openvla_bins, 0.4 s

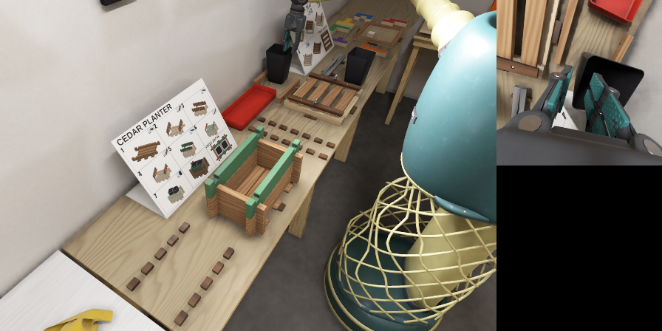R 202 -563 1502, -7 68 73, -87 -40 28, 31. Camera 854, 0 -71 -71

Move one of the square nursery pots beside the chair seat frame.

129 138 140 129 127 126 70
